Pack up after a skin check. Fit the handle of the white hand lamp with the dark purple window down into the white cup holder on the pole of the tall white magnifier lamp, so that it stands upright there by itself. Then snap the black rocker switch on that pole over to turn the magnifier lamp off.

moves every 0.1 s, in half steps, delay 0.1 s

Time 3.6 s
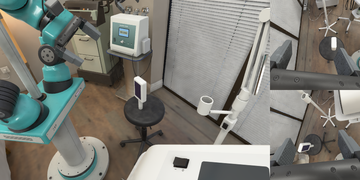C538 R467543353576565497462540416094 L495538486561563452421540453094

hold
L498514499499500502500
L494536498496500505500
L492566497494498508500
L489590494491498508500
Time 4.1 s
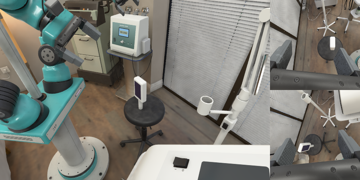C538 R467543353576565497462540416094 L494543486559564451420537452094

L489602494490498510500
L486604495490498513500
L486604495490498513500
L486604495490498513500
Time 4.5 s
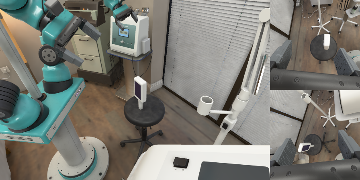C538 R467543353576565497463540416094 L491565485555564447419527449094

L488608496489498514500
L488606496490498513500
L488606493490498513500
L490602490492498511500
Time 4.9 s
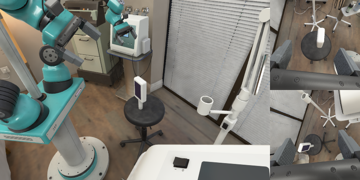C538 R467543353576565497463540416094 L489589484550565443418515445094

L494606488492498511500
L498606486490500510500
L503604480491500508500
L507600475495498506500
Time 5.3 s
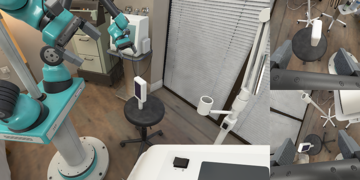C538 R467543353576565497463540416094 L488612481545564438417505444094

L511592473496498505500
L513574473498500503500
L514554475
L512538481
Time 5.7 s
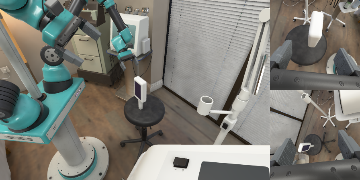C538 R467543353576565497462540416094 L490631474544564437418500443094

L507520490
hold
L500500500
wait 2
L505508494499500502500
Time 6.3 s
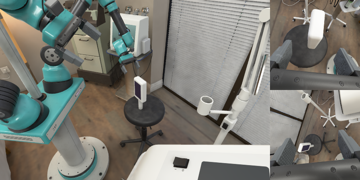C538 R467543353576565497462540416094 L491634473544564437418501443094

L511520483
L517532471
L523542463500500500475
L526546459
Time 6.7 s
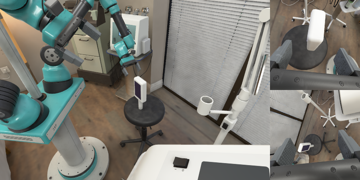C538 R467543353576565497462540416094 L494639468543564437418500443094

L527546458
L523538463
L519528472500500500460
L513518483500498500460
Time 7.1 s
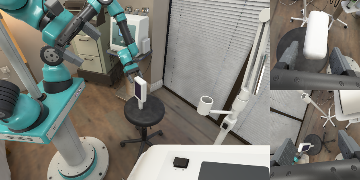C538 R467543353576565497462540416094 L499648460543564437418500443069

L508512489500498500460
L505506494500500500460
L501502498500500500460
L501502498500500500490
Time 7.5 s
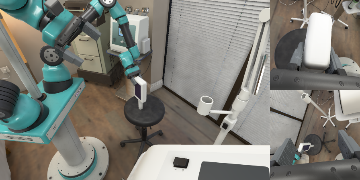C538 R467543353576565497462540416094 L501650457544564437418500443044

L500502500500500500490
L500502500500500500490
hold
hold
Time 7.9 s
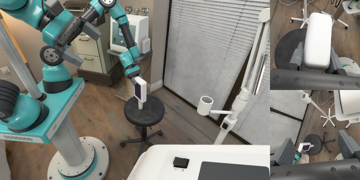C538 R467543353576565497462540416094 L501650457544564437418499443044

L501488498
L500472497
L500450497
L501432498
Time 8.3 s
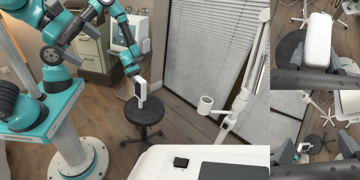C538 R467543353576565497462540416094 L501645457543565437418499443044

L506410492
L512398481
L519396469
L525400461498500499500
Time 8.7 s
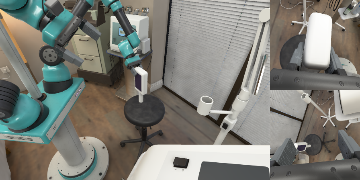C538 R467543353576565497462540416094 L503627454543565437418499443044

L531406453
L536412447
L538416441
L539418439
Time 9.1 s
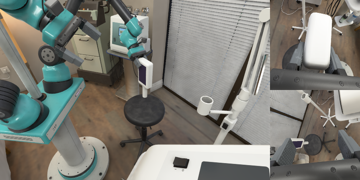C538 R467543353576565497462540416094 L510608444543565437418499443044

L538418441
L539418439
L539418439
L539416439
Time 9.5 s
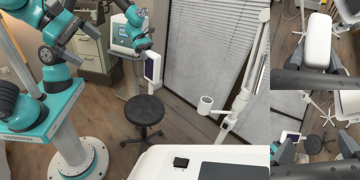C538 R467543353576565497462540416094 L519590430543565437418499443044

L538418441
L539420439
L539418439498498499500
L538418441
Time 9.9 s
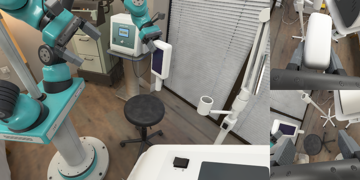C538 R467543353576565497462540416094 L528573417543565438418499443044

L539416439
L538420441
L539420439
L539422439
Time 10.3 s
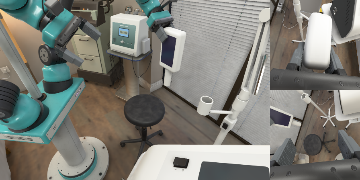C538 R467543353576565497462540416094 L537555404544565438418499442044

L540426435
L543432430
L549444422
L552460419
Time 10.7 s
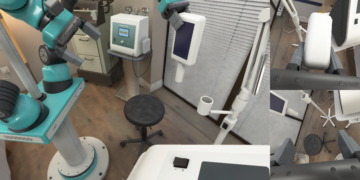C538 R467543353576565497462540416094 L546539389544565438418500442044

L555476414
L555488414
L550500425498498499500
L540504438
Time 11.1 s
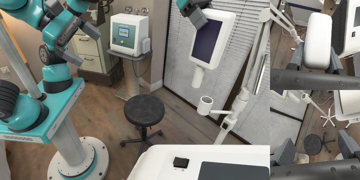C538 R467543353576565497462540416094 L560536369544565438419499442044

L528504456
L519504472
L511500486
hold
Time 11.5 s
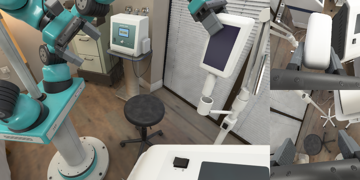C538 R467543353576565497462540416094 L564537362544565438419499442044

L500498500498500499500
hold
hold
L504504501
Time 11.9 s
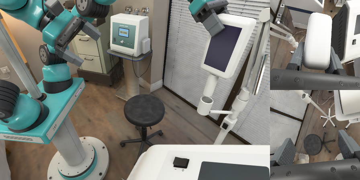C538 R467543353576565497462540416094 L565537361544564438419500442044

L508510503
L510512503
L506510502
L503518500
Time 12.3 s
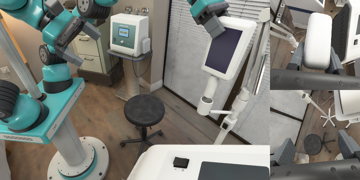C538 R467543353576565497462540416094 L566539362544564438419500442044

L502524501
L500530500
L499530502
L498536499
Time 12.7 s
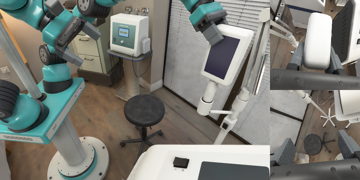C538 R467543353576565497462540416094 L566546362545564438419500442044

L500540500
L500542500
L500540503
L499530502
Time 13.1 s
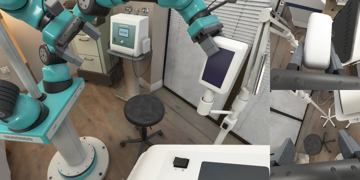C538 R467543353576565497462540416094 L566554362544564438419500442044

L499520502
L500512500
L502508501
L500504500
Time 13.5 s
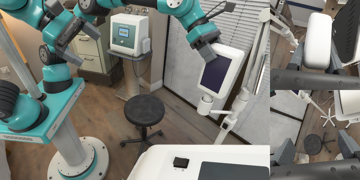C538 R467543353576565497462540416094 L566559362544564438419500442044

hold
hold
L500500500500500500517
hold
hold
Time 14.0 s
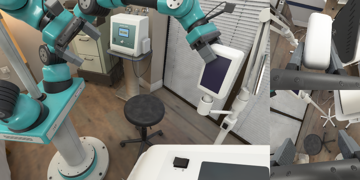C538 R467543353576565497462540416094 L566559362545564438419500442050

hold
hold
hold
hold
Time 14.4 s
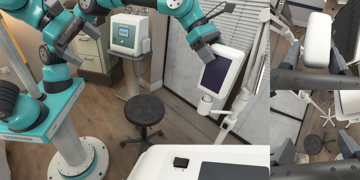C538 R467543353576565497462540416094 L566559362545564438419500442061

hold
hold
R503502500 L499500502500500500533
R514516498497498498500 L494500508
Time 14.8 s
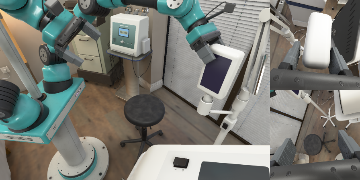C538 R467543353576565497462540416094 L566559362545564438419500442063

R531532496492496494500 L485498519
R550552493487494490500 L475494536
R563564490484494488500 L467490550
R566568490484494488500 L461488558
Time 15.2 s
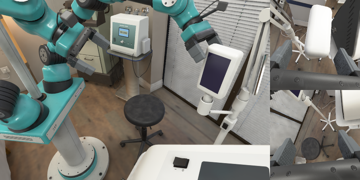C538 R475551352579561495468536412094 L562558368545564438419500442094

R560562490486494489500 L457486560
R559560492486494489500 L457480563
R559560492484494488500 L458476561
R559560492484494488500 L460474555
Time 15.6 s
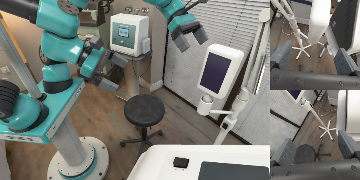C538 R490567350585553493476527407094 L552554383545564438419500441094

R566564493484494488500 L466476547
R569568492483494487500 L477482533
R572572492483494487500 L489490517
R572572492483494487500
